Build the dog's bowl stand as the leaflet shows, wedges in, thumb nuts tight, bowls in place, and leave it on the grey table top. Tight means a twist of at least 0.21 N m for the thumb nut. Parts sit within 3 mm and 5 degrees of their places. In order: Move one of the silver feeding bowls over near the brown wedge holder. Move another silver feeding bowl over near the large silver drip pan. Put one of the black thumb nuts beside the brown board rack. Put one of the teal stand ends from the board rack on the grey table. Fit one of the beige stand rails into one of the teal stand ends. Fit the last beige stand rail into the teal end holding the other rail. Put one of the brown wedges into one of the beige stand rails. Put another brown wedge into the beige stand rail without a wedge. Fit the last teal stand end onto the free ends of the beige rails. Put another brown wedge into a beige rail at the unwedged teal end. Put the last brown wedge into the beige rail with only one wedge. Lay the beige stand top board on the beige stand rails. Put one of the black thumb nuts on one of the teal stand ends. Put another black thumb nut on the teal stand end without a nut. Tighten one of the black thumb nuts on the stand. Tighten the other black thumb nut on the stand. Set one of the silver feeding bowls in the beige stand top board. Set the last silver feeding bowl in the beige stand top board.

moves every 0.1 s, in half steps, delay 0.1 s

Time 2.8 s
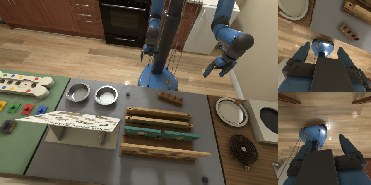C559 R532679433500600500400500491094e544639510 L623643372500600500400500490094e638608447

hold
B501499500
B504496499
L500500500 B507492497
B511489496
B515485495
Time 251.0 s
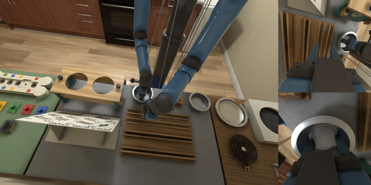C559 R523707368500600500476500403076e513635447 L520663317478595521509481598040e579619369

hold
hold
hold
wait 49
R497474500
R494446498
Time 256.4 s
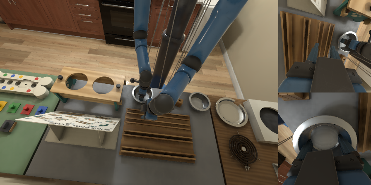C559 R523706368500600500476500403086e513635447 L520663317478595521509481598040e579619369

R488426486499500502500
R481418475496498502500
R473414464493498502500
R466416456492500504500
R460416451492500504500
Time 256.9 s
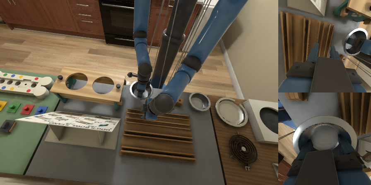C559 R518685362499600496477496403086e513635445 L520663317478595521509481598040e579619369

R454414452493500502500
R443416456493500502500
R431424462494498505500
R420438469494500505500
R414452477493500502500
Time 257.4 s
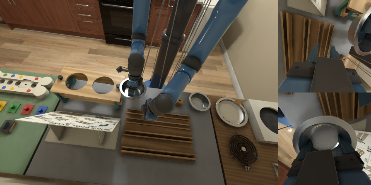C559 R502663350496599489478488403086e511632433 L520663317478595521509481598040e579619369

R408462482493500502500
R403470488
R398480497
R397488506
R398494515
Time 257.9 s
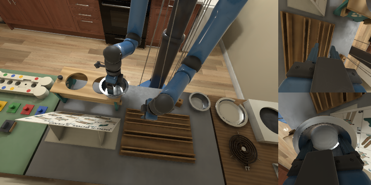C559 R475655347495599485478485404086e502629425 L520663317478595521509481598040e579619369

R400498519502502501500
R401500527503502500500
R403504534506500499500
R409510539507500498500
R413514541508502496500
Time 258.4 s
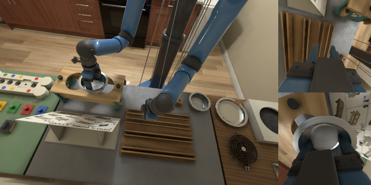C559 R447655354496599489478488403086e491626423 L520663317478595521509481598040e579619369

R412516546510502497500
R412518548508500499500
R413522547508500499500
R414526542510502497500
R430524535507502498500
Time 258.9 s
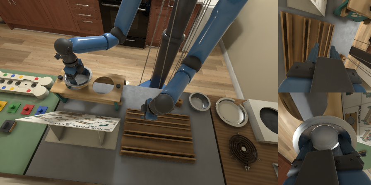C559 R423661366500600497477497403086e479622423 L520663317478595521509481598040e579619369

R452518526504500501500
R478508516
R495500506502500501500
hold
hold
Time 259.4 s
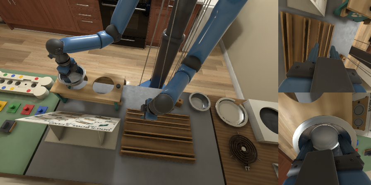C559 R414665371500600500476501403086e473619423 L520663317478595521509481598040e579619369

hold
R500500500
hold
hold
R504512498
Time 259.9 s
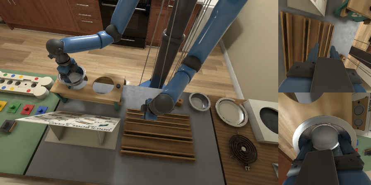C559 R414665371500600500476501403086e473619423 L520663317478595521509481598040e579619369

R508526496
R506536495
R501540496
R501544498
R501544498
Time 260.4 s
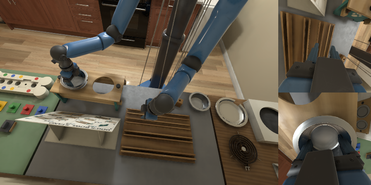C559 R415674370500600501476501403086e474620423 L520663317478595521509481598040e579619369

R501536498
R500524500
R503512500
hold
hold
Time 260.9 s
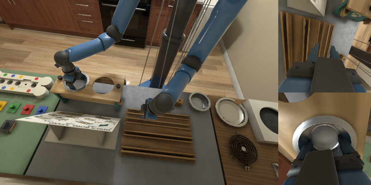C559 R415681370500600500476500403086e474620423 L520663317478595521509481598040e579619369

hold
hold
L500500500
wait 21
R501500498500500500478
hold
hold
hold
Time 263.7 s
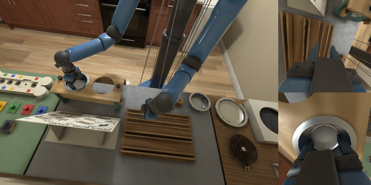C559 R415681370500600500476500403074e474620423 L520663317478595521509481598040e579619369

R500498500
R500482500
R500458503
R500442503
R500438500
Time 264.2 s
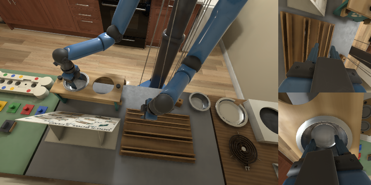C559 R415675370500600500476500403064e474620423 L520663317478595521509481598040e579619369

R497434498
R494434495498498499500
R486438492494498501500
R477446490492496504500
R482464494493496502500
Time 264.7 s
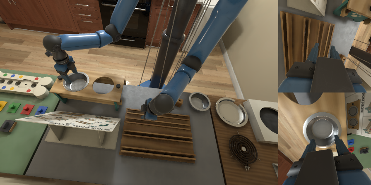C559 R413658368499600497477497403064e472618422 L520663317478595521509481598040e579619369

R494484498
hold
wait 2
R500500500 B498497500
B496488500
R498500503499500502500 B494476499
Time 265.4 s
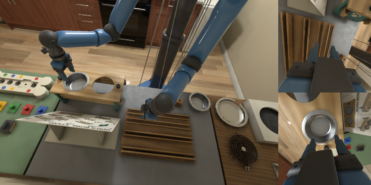C559 R411655368499600495479495402064e470617422 L520663317478595521509481598040e579619369

B493467498
B491462497
B490461498
B491464498
B493472498
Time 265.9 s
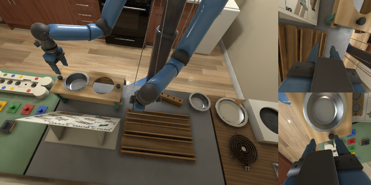C559 R395655381498600494478494403064e456617434 L504663329478595521509481598040e564619381

B496483499
hold
hold
hold
hold
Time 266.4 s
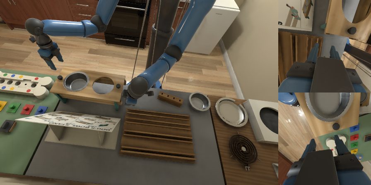C559 R389655387498600494478494403064e449617440 L498663335478595521510481598040e557619386

hold
hold
hold
hold
hold
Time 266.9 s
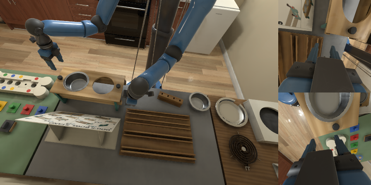C559 R389655387498600494478494403064e449617440 L497663335479595521510481598040e557619386

hold
L533506503500492497527
L568512507498482496500
L594518512498476496500
L607520515499474494500
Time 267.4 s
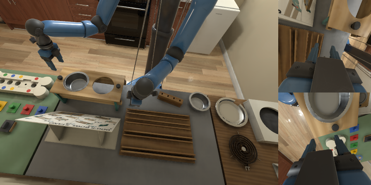C559 R389655386498600495478494403064e449617440 L505665335479596519503481598040e562622389

L609524513499472492500
L605526511498472493500
L603526511498474493500
L600524514499474492500
L598522520499472492500
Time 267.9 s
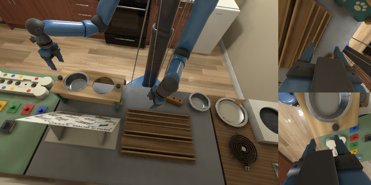C559 R389655387498600495478494403064e449617440 L534671338480597512476484596067e577631403

L598522523499472492500
L603520521501472493500
L605518518501472493500
L605516515499474492500
L603516514499474492500
